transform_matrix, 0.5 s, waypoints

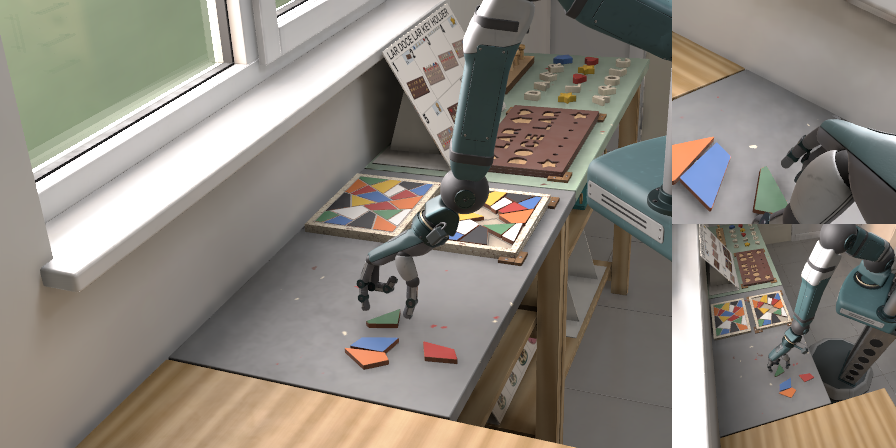R 261 483 30, -21 22 -95, 74 67 -1, 40, tips 15 9 124, 15 84 125, 6 43 75. Base. Camera -1030 974 866, 85 -28 -44, -34 -94 -8
matrix: -0.636 0.743 -0.209 0.261 0.710 0.670 0.218 0.483 0.302 -0.010 -0.953 0.030; gripper: 0.040; thumb: 0.015 0.009 0.124; index: 0.015 0.084 0.125; middle: 0.006 0.043 0.075
base: 0.000 0.000 0.000

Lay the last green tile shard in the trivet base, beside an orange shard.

matrix: -0.943 0.330 0.050 0.261 0.330 0.944 -0.016 0.492 -0.052 0.002 -0.999 0.028
